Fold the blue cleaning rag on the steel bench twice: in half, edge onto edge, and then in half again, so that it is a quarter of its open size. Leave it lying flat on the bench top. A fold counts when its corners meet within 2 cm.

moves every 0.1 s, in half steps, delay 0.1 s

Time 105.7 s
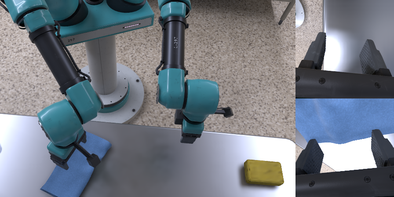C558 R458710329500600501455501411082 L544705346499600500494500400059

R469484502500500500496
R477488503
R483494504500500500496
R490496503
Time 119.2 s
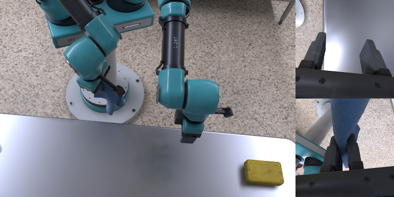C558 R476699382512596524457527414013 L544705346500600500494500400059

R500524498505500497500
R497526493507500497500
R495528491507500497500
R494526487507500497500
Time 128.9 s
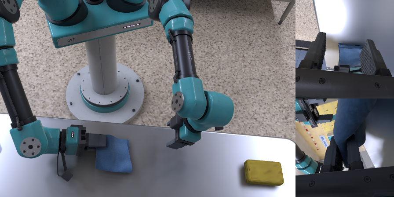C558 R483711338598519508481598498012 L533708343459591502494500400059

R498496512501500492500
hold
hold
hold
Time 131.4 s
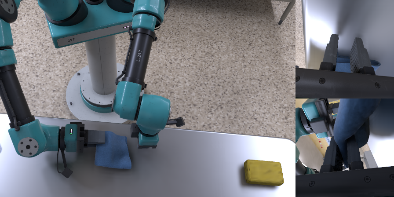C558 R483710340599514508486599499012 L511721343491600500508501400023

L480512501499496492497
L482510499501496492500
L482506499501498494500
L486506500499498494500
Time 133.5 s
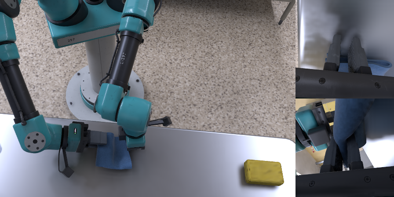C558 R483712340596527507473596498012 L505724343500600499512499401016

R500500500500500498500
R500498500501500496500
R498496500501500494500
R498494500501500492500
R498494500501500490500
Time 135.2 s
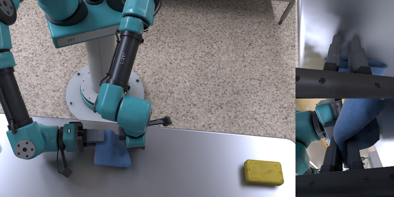C558 R482707340600505508495600499012 L505724343500600499512499401016

hold
hold
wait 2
L496500501
L494500501502500502500
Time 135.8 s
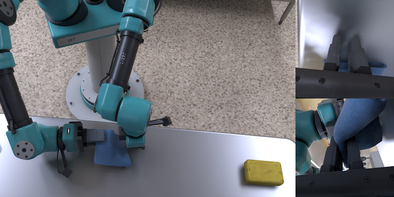C558 R482707340600503508497600500012 L505724343500600499512499401016

L492500499499500504500
R500502500 L490500499499500504500
L488500500499500504500
L488500498499500506500
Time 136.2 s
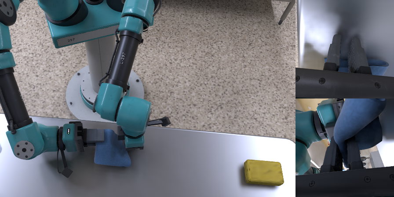C558 R483707340600503508497600500012 L503724343498600499512500401016

R500500500500500502500 L488498498499500506500
L488500498499500504500
L488500498499500504500
R500502500 L490500499499500504500
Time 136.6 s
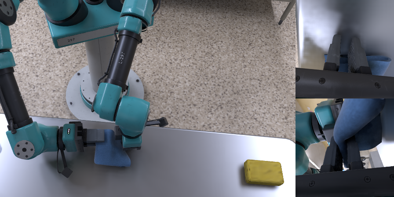C558 R482707340600504508496600500012 L501724342494600499512500401016

L492498499499500504500
L492500499
L496500499500500502500
hold
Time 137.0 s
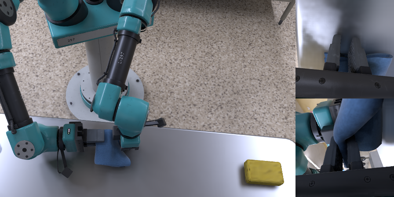C558 R482707340600504508496600500012 L499724342492600499512500401016

hold
hold
R498502500
R496504499500500502500
R494504499499500504500
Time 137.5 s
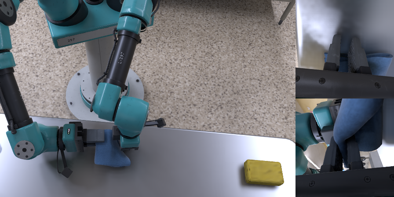C558 R482707340600504508496600500012 L499724342491600499512500401016

R492504499499500504500
R490506499499500506500
R490506501499500506500
R492506501499498506500
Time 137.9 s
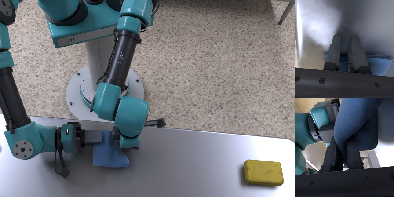C558 R481709340599508508492600499012 L499724342491600499512500401016

R492506499499498508500
R492506499499500508500
R490506501501500508500
R490508499501500510500
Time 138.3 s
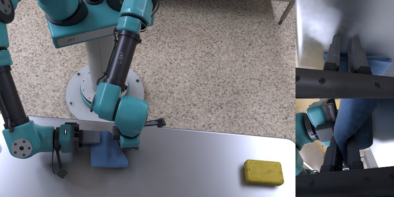C558 R479710340599513508487599499012 L499724342491600499512500401016

R492506499499500510500
R494506499499500510500
R494506499499500510500
R494506499499500510500
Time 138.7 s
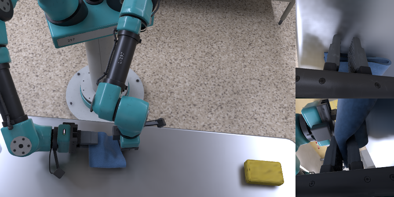C558 R477711339598520508480598498012 L499724342491600499512500401016

R494506499499500508500
R494504499499500508500
R494502499501500506500
hold
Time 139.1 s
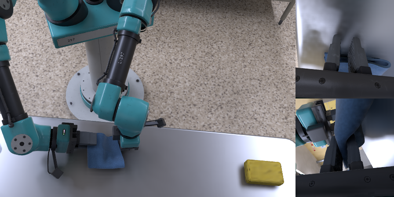C558 R476713339596526508474597498012 L499724342491600499512500401016

R498502500500502502500
R500500500
hold
hold
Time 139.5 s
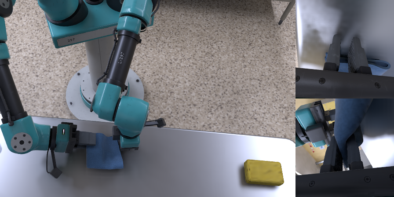C558 R475713339596528507472596498012 L499724342491600499512500401016

hold
L502498500502494502510
L502496502505488505500
L504494503507486507500
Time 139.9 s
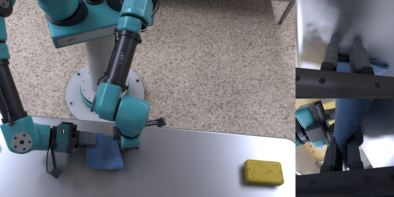C558 R475713339596528507472596498012 L499724342490600499515501401026

L504494501507484507500
L506492501507482507500
L504494503507480509500
L506492503509478509500
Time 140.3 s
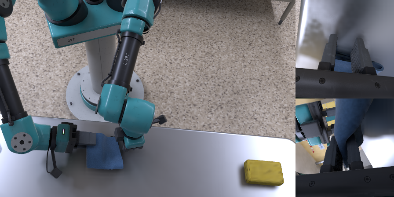C558 R475713339596528507472596498012 L499723343485599503527507404026

L506492503509478509500
L504492503508476511500
L504492503510476512500
L504492503510474512500
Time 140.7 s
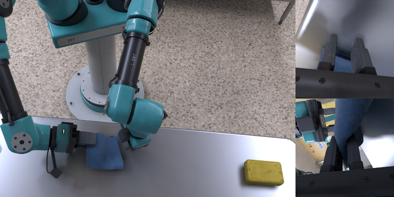C558 R475713339596528507472596498012 L500721343476597506543516411026

L502492502510474512500
L502492502510472512500
L500494502512472512500
L498494502512472514500
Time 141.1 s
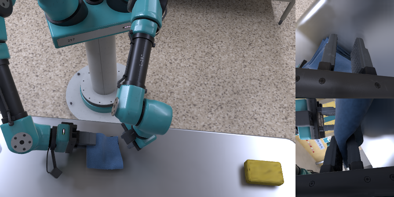C558 R475713339596528507472596498012 L501719344467594508558527423026

L496496501512470514500
L496496501512470514500
L496496501510470514500
L496498501510470514500
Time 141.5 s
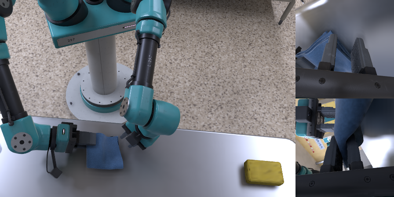C558 R475713339596528507472596498012 L500718344456589507570540440026

L493498503512470512500
L492500503512472512500
L490500501510472514500
L490502501510472514500
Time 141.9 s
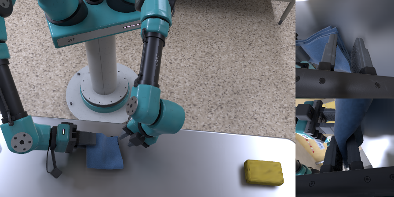C558 R475713339596528507472596498012 L498718344446584504577551461026

L490502501510472512500
L488504500510474512500
L488504500510476512500
L488504500510476512500
